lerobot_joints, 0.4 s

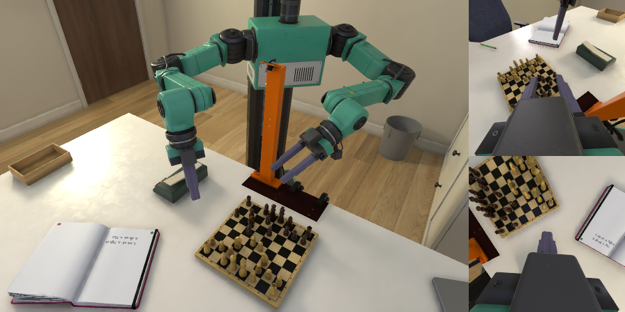R joints 73 63 -64 87 82 -84 9, 555 -366 130, 24 10 -96, 22 -97 -4, 0. L joints 75 25 -81 94 86 -35 -12, 539 -146 158, 22 -82 -52, -97 -26 0, 40. Torso joints 655. Camera 1090 -350 654, -78 12 -61, 15 99 0
{"right_j1.pos": 72.5, "right_j2.pos": 63.2, "right_j3.pos": -64.1, "right_j4.pos": 87.1, "right_j5.pos": 81.6, "right_j6.pos": -84.3, "right_j7.pos": 9.0, "right_grip.pos": 0, "left_j1.pos": 75.0, "left_j2.pos": 24.5, "left_j3.pos": -81.2, "left_j4.pos": 94.2, "left_j5.pos": 86.2, "left_j6.pos": -35.5, "left_j7.pos": -11.7, "left_grip.pos": 50, "t1.pos": 654.8}

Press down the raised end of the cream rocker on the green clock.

{"right_j1.pos": 69.6, "right_j2.pos": 77.0, "right_j3.pos": -62.5, "right_j4.pos": 98.7, "right_j5.pos": 86.7, "right_j6.pos": -92.6, "right_j7.pos": 15.7, "right_grip.pos": 0, "left_j1.pos": 75.1, "left_j2.pos": 24.5, "left_j3.pos": -81.2, "left_j4.pos": 94.2, "left_j5.pos": 86.2, "left_j6.pos": -35.5, "left_j7.pos": -11.7, "left_grip.pos": 50, "t1.pos": 654.8}
